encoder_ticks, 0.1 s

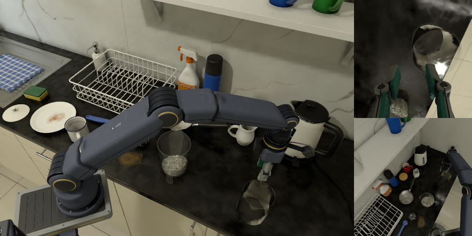R joints 12 48 2 62 -2 71 19, 648 -106 1028, 0 0 -100, -49 -87 0, 38. Camera 257 -434 1700, 23 66 -72, 95 -32 1
2188,2590,2075,2748,2026,2852,2267,38

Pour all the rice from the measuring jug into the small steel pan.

2187,2536,2092,2840,2021,2814,2222,38
